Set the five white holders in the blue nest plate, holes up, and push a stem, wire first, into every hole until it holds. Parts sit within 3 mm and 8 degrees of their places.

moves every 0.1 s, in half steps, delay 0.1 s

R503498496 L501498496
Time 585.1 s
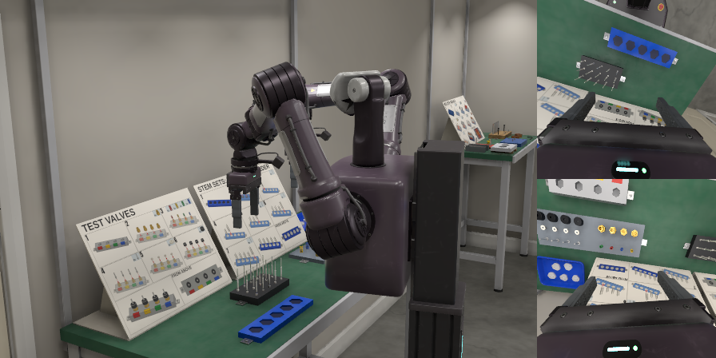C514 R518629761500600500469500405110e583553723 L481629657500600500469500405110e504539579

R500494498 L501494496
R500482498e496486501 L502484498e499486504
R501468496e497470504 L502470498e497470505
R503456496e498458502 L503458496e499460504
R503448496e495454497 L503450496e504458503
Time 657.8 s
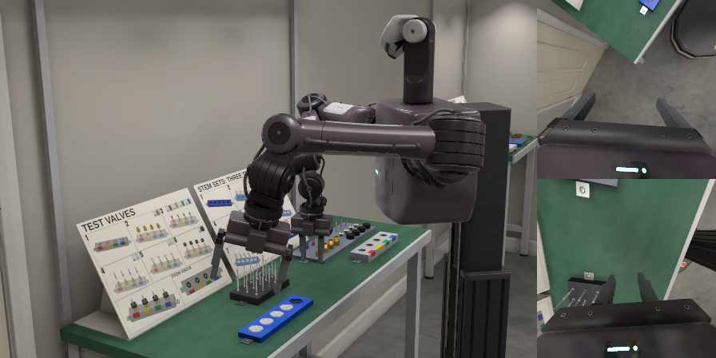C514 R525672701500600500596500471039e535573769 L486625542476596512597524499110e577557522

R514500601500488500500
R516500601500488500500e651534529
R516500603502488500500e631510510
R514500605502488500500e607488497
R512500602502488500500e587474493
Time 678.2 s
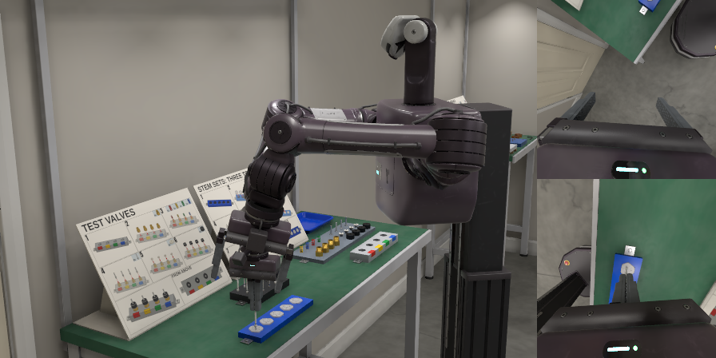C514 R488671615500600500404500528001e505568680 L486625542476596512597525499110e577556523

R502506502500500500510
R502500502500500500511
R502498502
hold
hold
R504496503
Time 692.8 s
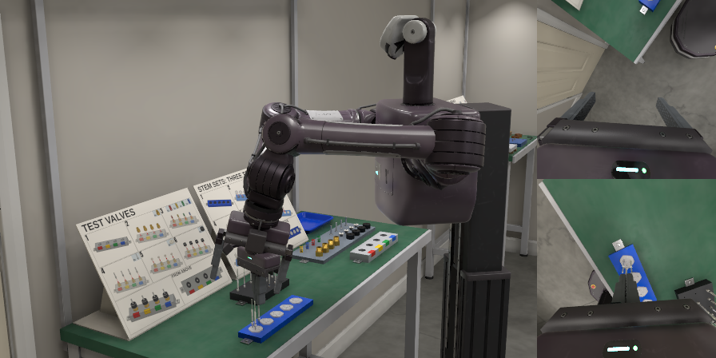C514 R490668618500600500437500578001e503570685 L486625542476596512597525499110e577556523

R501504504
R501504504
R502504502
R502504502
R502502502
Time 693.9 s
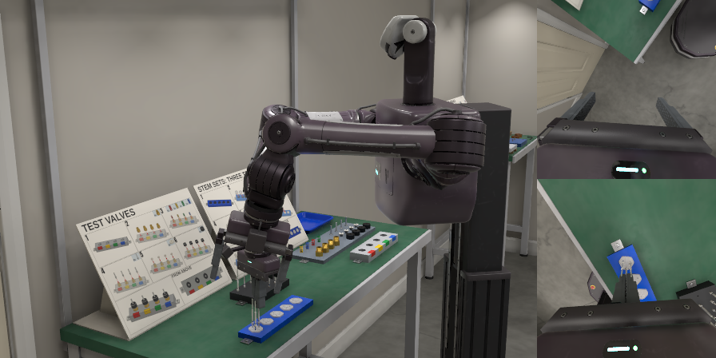C514 R490670618500600500437500578001e503572685 L486625542476596512597525499110e577556523

R502514502
hold
hold
R502506502500500500510
R502500502500500500511
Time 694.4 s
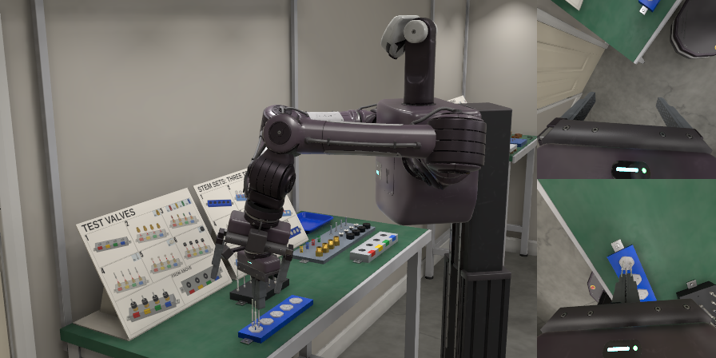C514 R490671618500600500437500578001e503572685 L486625542476596512597525499110e576556523

R502498502
hold
hold
R504496503
R504480503
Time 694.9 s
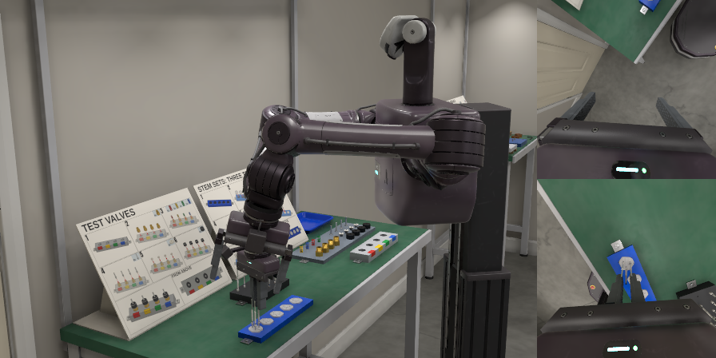C514 R490671618500600500437500578012e503572685 L486625542476596512597525499110e577557523

R503466507500498500500
R503462525500488500500
R504466550500478500500e496464542
R507478577500474500500
R509492598500474500500
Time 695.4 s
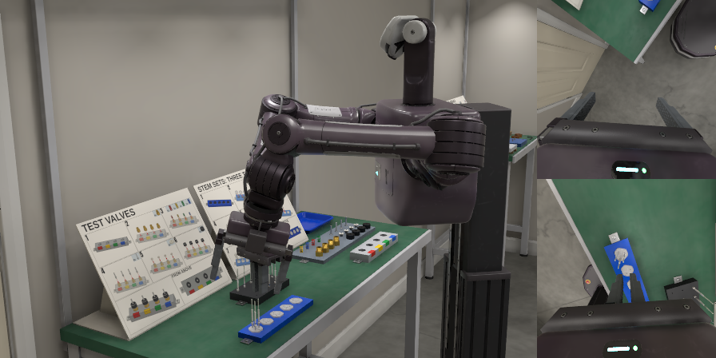C514 R490662625500600500429500570012e502565691 L486626542476596512597524499110e577557523

R510498604500474500500
R510500602500474500500
R510500600500474500500
R510500602500474500500
R508500604502474500500
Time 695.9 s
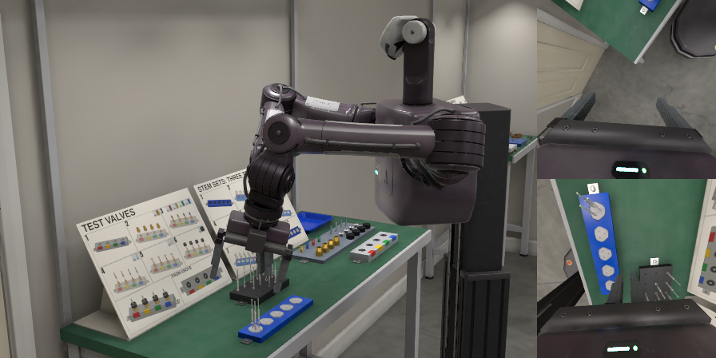C514 R493662653500600499413500550012e503560717 L486625542476596512597525499110e577557523

R508500602502474498500e527486579
R510506592500474498500e530490573
R508516579500476500500e527500560
R504530550500486500500
R502540519
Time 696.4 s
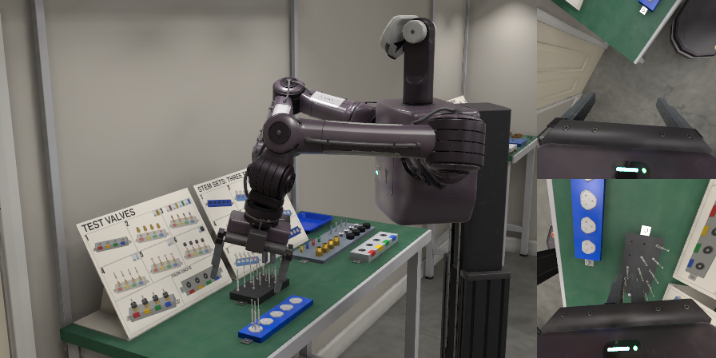C514 R494664677500600500404500529012e511558739 L486625542476596512597524499110e577557523

R501536504
R502524502
R502510502
hold
hold
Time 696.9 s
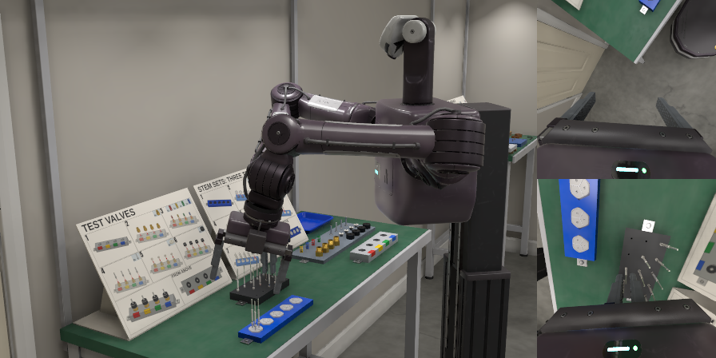C514 R494672679500600500404500527012e510562740 L486625542476596512597524499110e577556523

R502498502500500500488
hold
hold
hold
hold
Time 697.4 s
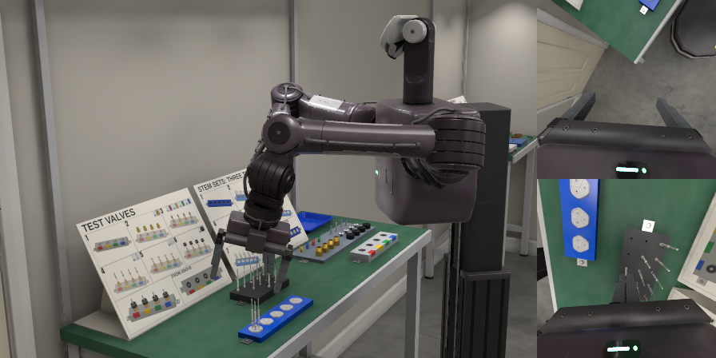C514 R494672679500600500404500527001e510562740 L486625542476596512597524499110e577556523

hold
R502484500
R503466496
R502458478
R501458455
R501472427
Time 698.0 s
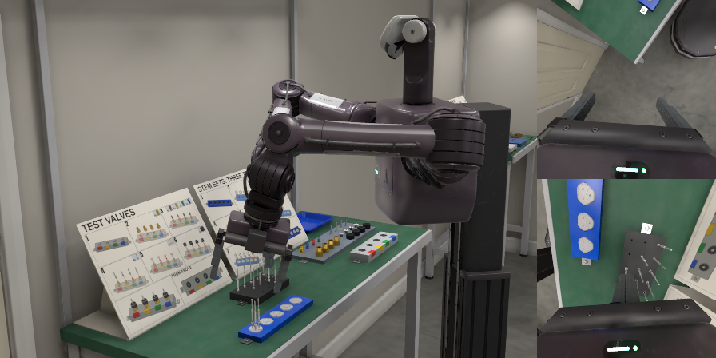C514 R495666677500600500404500528001e511559739 L486625542476596512597524499110e577556523

R501490404e468496408
R501498396
R501498396
R503498396
R502498398
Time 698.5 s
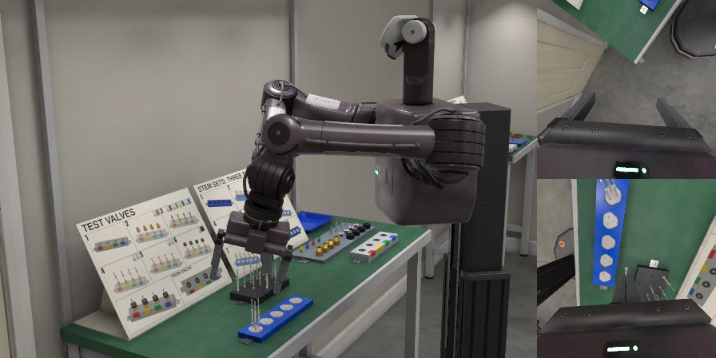C514 R494662651500600500404500528001e503559716 L486626542476596512597524499110e577557523

R503500407
R501504423
R500516447
R501524474
R502522492
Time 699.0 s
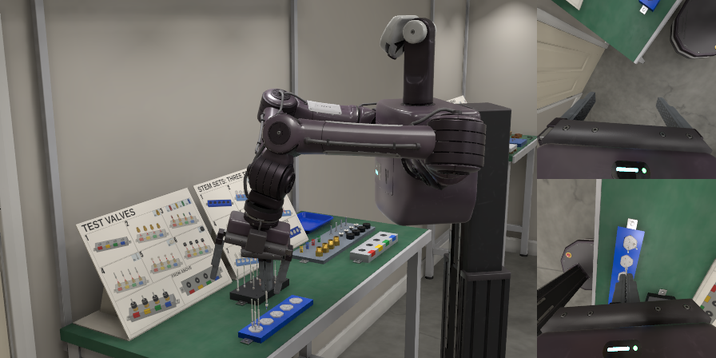C514 R494664627501600500404500528001e502563694 L486625542476596512597525499110e577556523

R502514500
R502506502
R502502502
hold
hold
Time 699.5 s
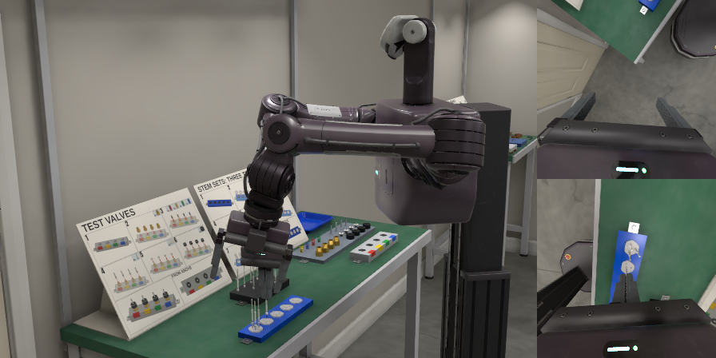C514 R494668626500600500404500527001e502565692 L486625542476596512597525499110e577556523

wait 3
R502500500
R500502498
R500504500
R502504502
R502504502
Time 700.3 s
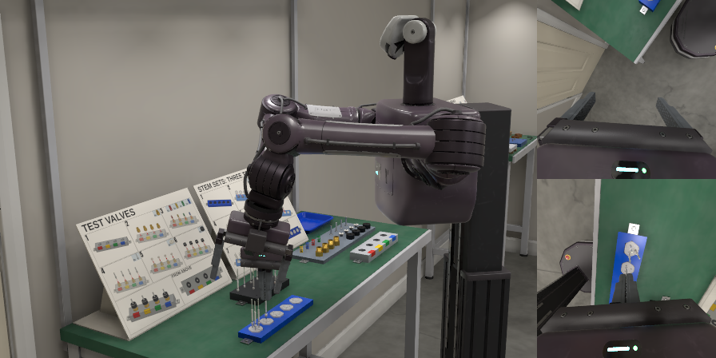C514 R494669625500600500404500528001e502566692 L486625542476596512597525499110e577556523

R502504502
hold
hold
hold
R502504502
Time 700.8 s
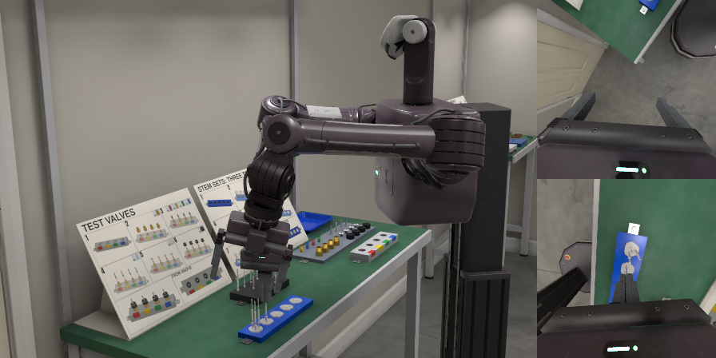C514 R494670625500600500404500527001e502566691 L486625542476596512597524499110e577556523

R502510502
R504512503
R502514502
hold
R502512502
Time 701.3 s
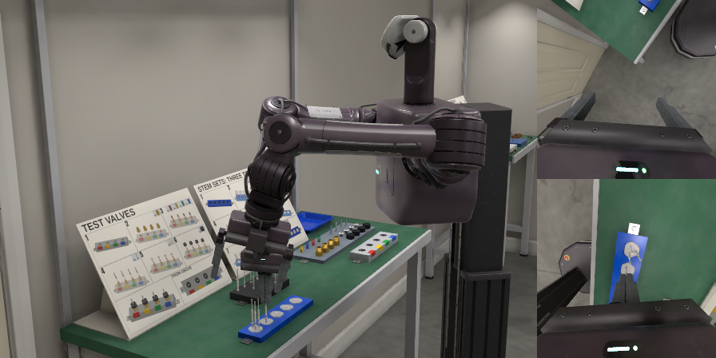C514 R494671625500600500404500527001e502567691 L486625542476596512597525499110e577556523

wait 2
R502506502500500500510
R504500503500500500511
hold
R502500502
hold
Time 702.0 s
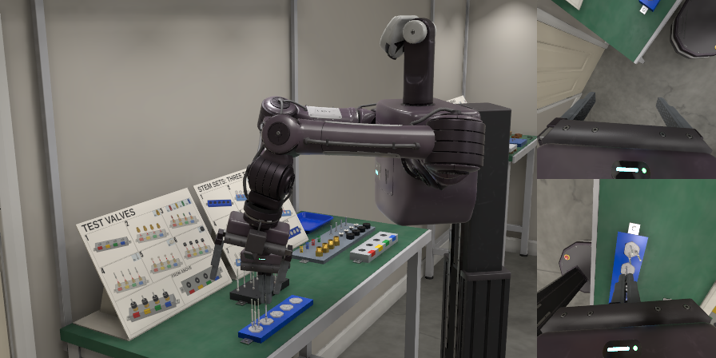C514 R494671625500600500404500527009e502567691 L486626542476596512597524499110e576556523

R504494503
R504480503
R501464506
R497460526
R492466549e500470541
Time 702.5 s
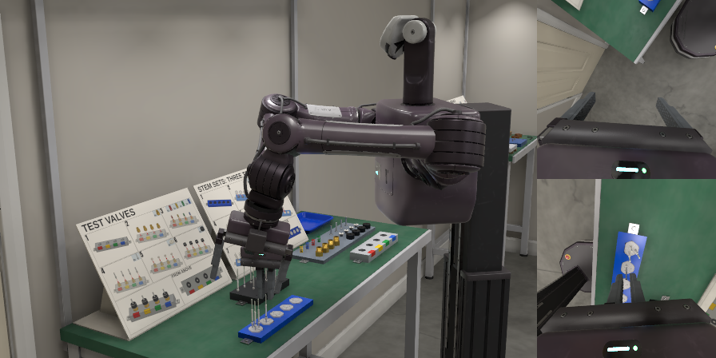C514 R494667626500600500404500527012e502565692 L486625542476596512597525499110e577557523

R487480577
R485494597
R483500605
R481498606
R483500607
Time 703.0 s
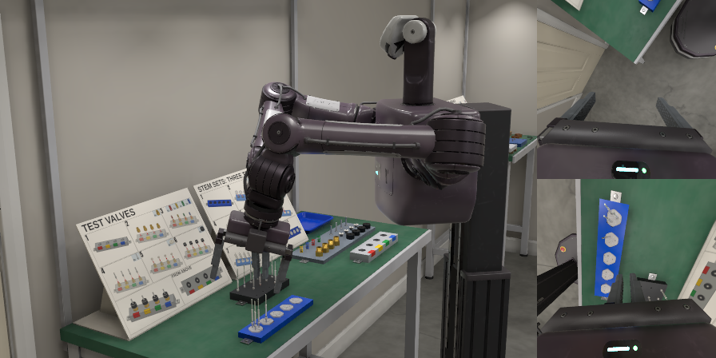C514 R489662647500600500404500527012e503559712 L486625542476596512597525499110e577556523

R483502603
R485508595
R488516581
R492528547e506508520
R498540518
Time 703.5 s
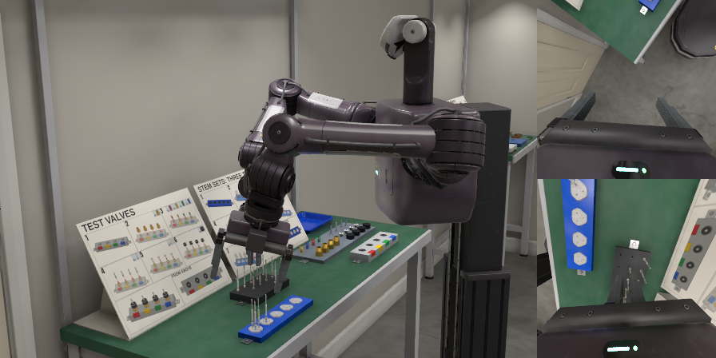C514 R485664674500600500404500527012e509559735 L486625542476596512597525499110e577557523

R499534504
R502522502
R502510502
R502502502500500502500
hold
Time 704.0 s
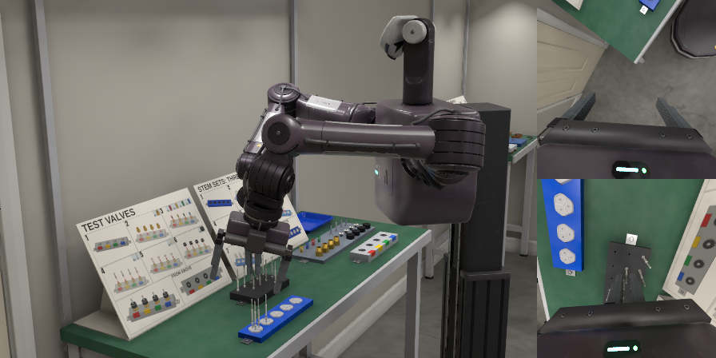C514 R484672676500600500404500527012e508562734 L486625542476596512597524499110e577557523

R504500501500500500488
hold
hold
R502498502
R502498502
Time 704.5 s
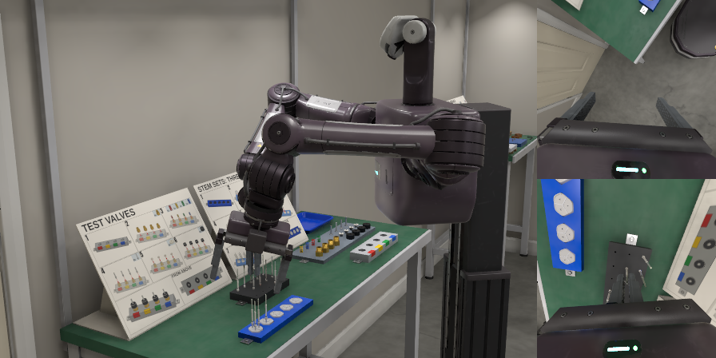C514 R484672676500600500404500527002e507562734 L486625542476596512597525499110e577557523

hold
hold
hold
R502482500
R502466498
R506458479
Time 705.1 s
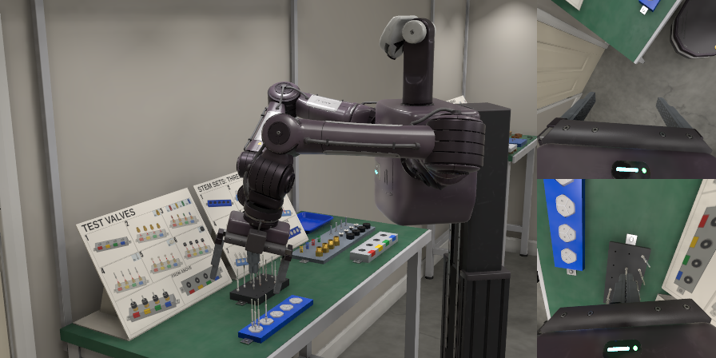C514 R484669675500600500404500527001e508561734 L486625542476596512597524499110e577557523

R511458457
R513472433
R515488417
R515498413
R515500413
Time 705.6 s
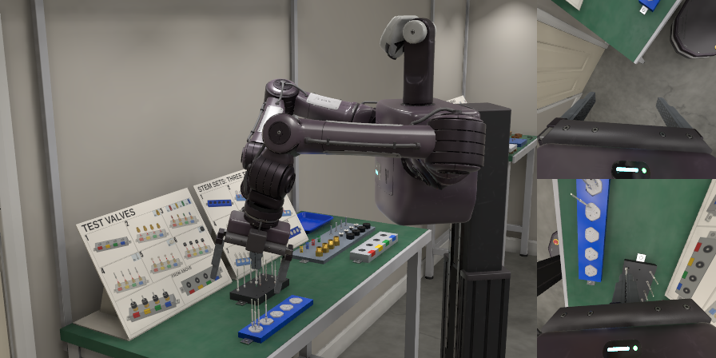C514 R487662658500600500404500527001e505558724 L486625542476596512597525499110e577557523

R517498414e488504418
R517498414
R517500418
R515506426
R510516449
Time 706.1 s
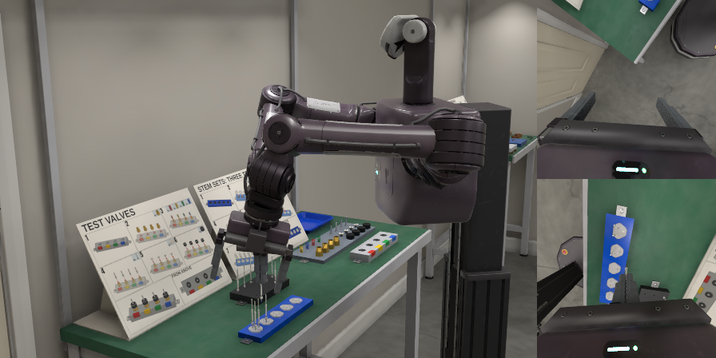C514 R491662634500600501404500527001e502560702 L486625542476596512597525499110e577556523

R507526475
R504522493
R502514500
R502506502
hold
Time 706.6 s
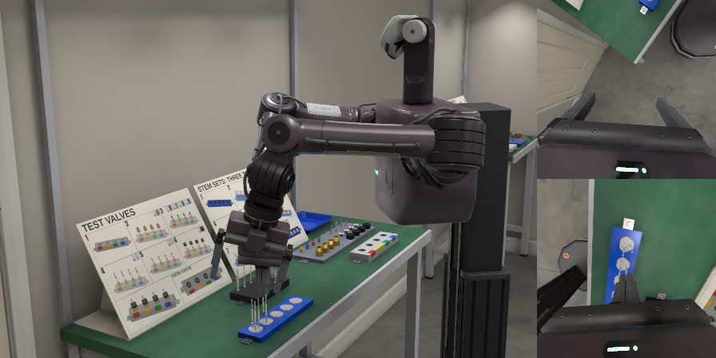C514 R492668628500600500404500527001e502564694 L486625542476596512597524499110e577556523

hold
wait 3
R502502502
R502504502
R502504502
R502504502
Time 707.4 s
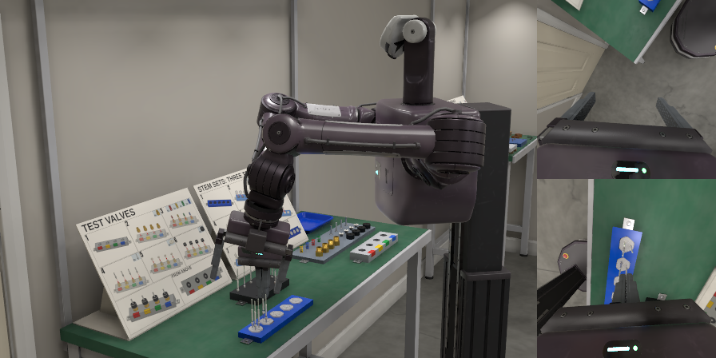C514 R492669628500600500404500527001e502565694 L486625542476596512597525499110e577556523

R502504502
R502502502
hold
R502500502
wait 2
R504506503
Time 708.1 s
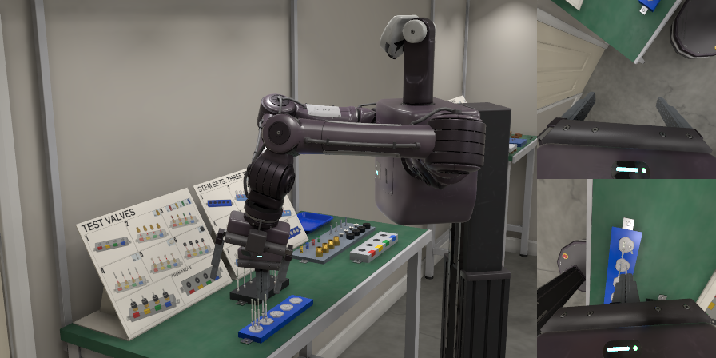C514 R492670628500600500404500527001e502566694 L486625542476596512597524499110e577556523

R504512503
R502510502
R502512502
R502514502
R502512502
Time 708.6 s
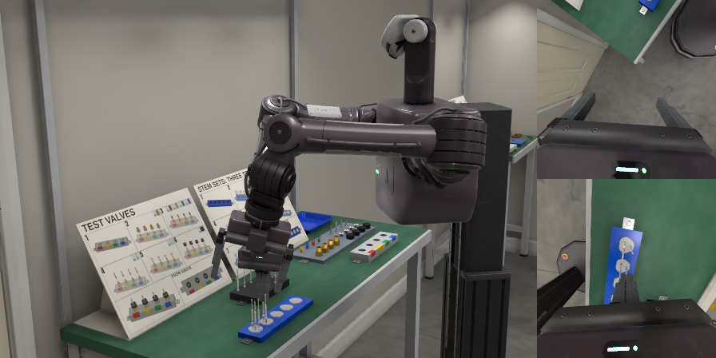C514 R492671628500600500404500527001e502566693 L486625542476596512597525499110e577556523

hold
hold
R502506502500500500510
R502500502500500500511
hold
hold
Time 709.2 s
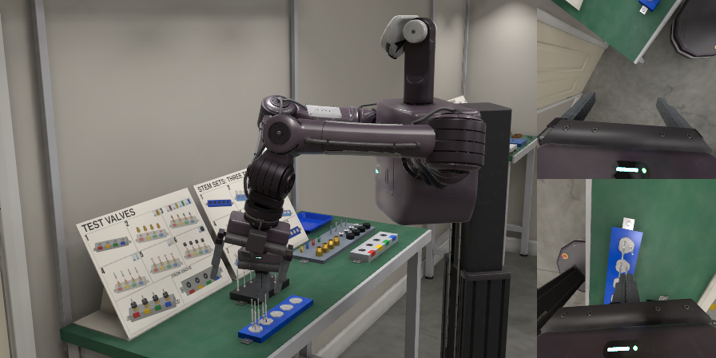C514 R492671628500600501404500527001e502566693 L486626542476596512597524499110e576556523

hold
R504498503
hold
R502494502
R502480502
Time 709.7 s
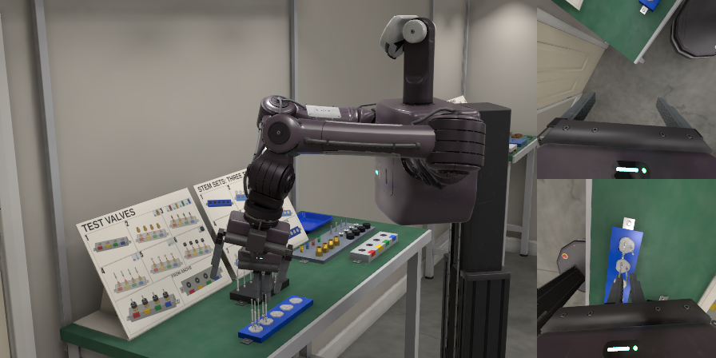C514 R492671628500600501404500527012e502566693 L486625542476596512597525499110e577556523

R503466507500502500500
R505460526500512500500
R507464546500522500500
R510478571500526500500
R513494588500526500500
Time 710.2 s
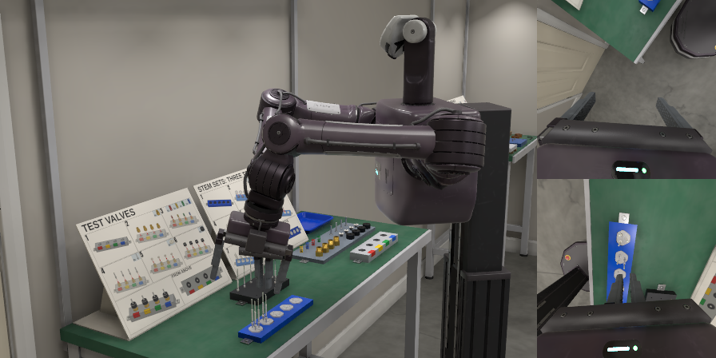C514 R492663633500600501407500536012e502562700 L486625542476596512597525499110e577556523

R514500595500526500500e506496583
R514500595500524500500e512496582
R514500593500524500500e517498585
R514500593500526500500e523500586
R514498593500526500500e530502586
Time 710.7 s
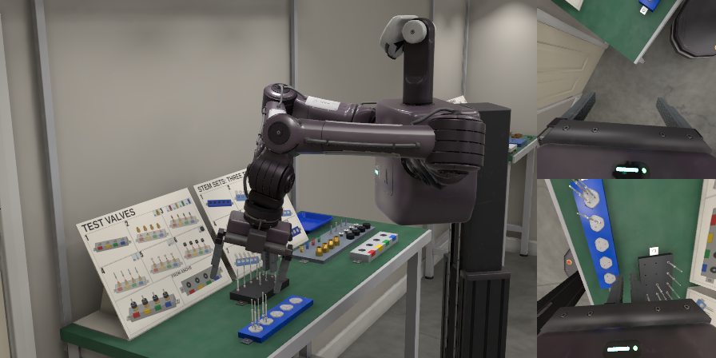C514 R496662659500600500418500558012e505561725 L486625542476596512597524499110e577557523

R514500593500526500500e535506580
R513508588500526500500e538508575
R511518578500524500500
R509530549500514500500
R504540521
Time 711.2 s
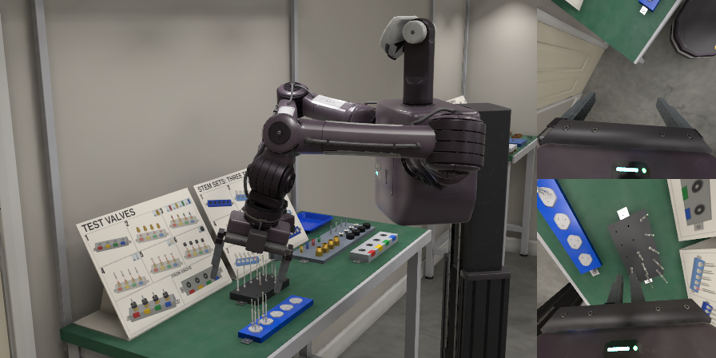C514 R499664683499600500435500576012e515563748 L486625542476596512597525499110e577557523

R501534504
R502524500
hold
R502502502500500500500
R502498502500500500488
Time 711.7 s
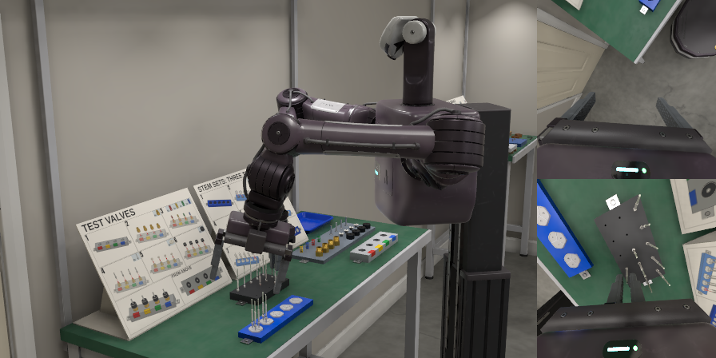C514 R499672685500600500437500577012e515567749 L486625542476596512597524499110e577557523

hold
hold
R502500500
hold
hold
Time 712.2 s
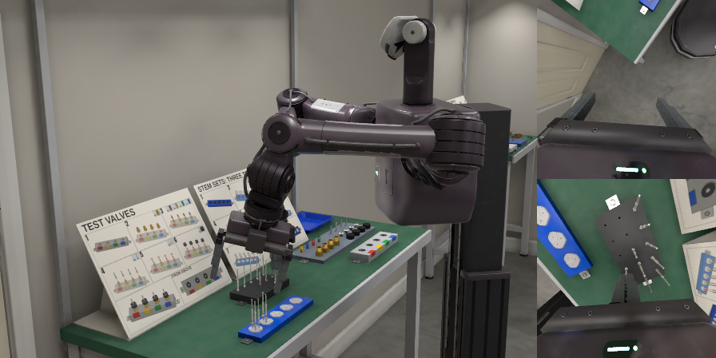C514 R499672685500600500437500577001e515567748 L486625542476596512597525499110e577557523

hold
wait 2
R502484500
R503466496
R502456478
R499458455
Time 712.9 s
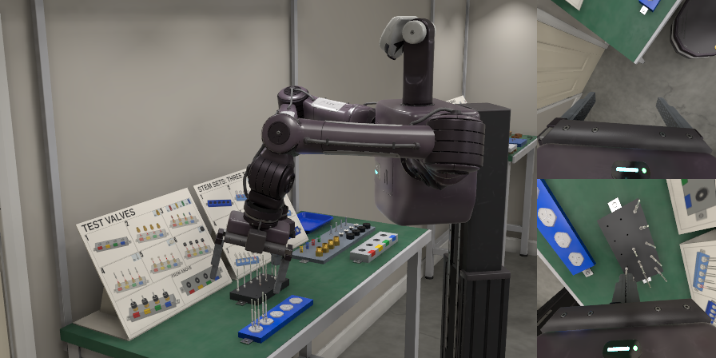C514 R499668685500600500437500577001e515565749 L486625542476596512597524499110e577557523

R497474432
R496490418e459490420
R497496414
R497498414
R499498414
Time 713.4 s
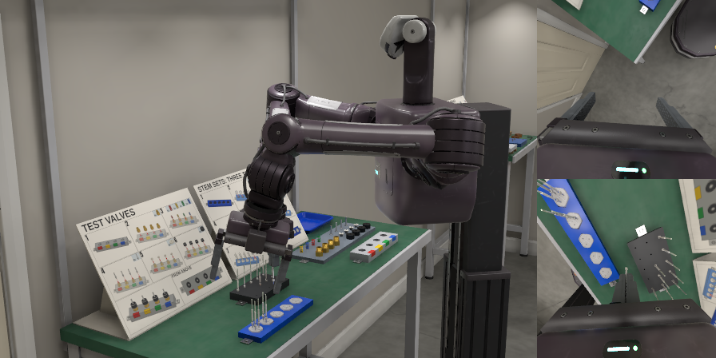C514 R498662663500600500437500577001e507562732 L486626542476596512597524499110e577556523

R497498414
R497498414
R497500414
R498502418500500500500e497504414
R499504424
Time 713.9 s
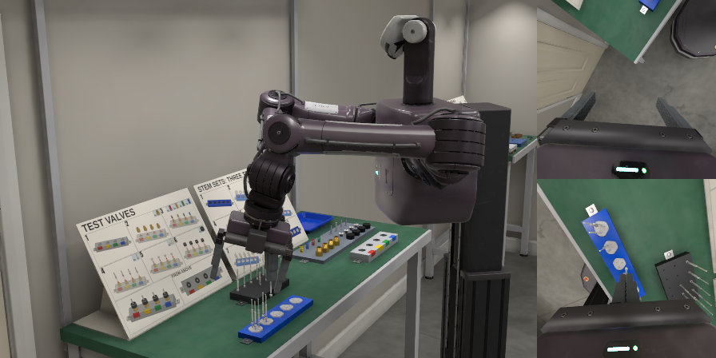C514 R497663638500600500437500577001e501564708 L486625542476596512597524499110e577556523

R498514449
R499524473
R500524492
R500516500
hold
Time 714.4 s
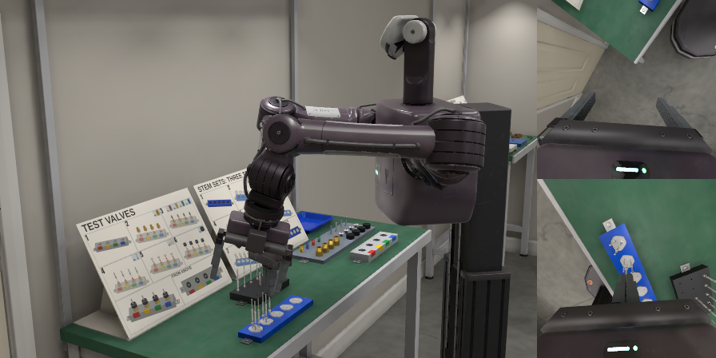C514 R496667628500600501437500578001e502567695 L486625542476596512597525499110e577556523

hold
hold
hold
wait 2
R501502504
R501504504
